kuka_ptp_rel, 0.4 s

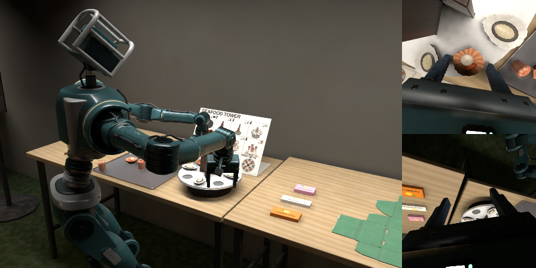R joints 103 82 -109 115 -80 68 -36, 402 -330 947, 13 29 -95, -91 42 0, 82. L joints 65 21 -71 73 65 -92 -84, 538 117 843, 0 0 -100, -75 66 0, 75. Torso joints 395. Base. Camera -181 -1388 1543, 40 86 -32, 90 -43 0

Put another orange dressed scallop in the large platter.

R: PTP_REL {A1 0.01, A2 -0.05, A3 0.01, A4 0.00, A5 -0.01, A6 0.02, A7 0.06}
L: PTP_REL {A1 -0.87, A2 6.91, A3 2.85, A4 10.67, A5 1.31, A6 -4.09, A7 10.49}
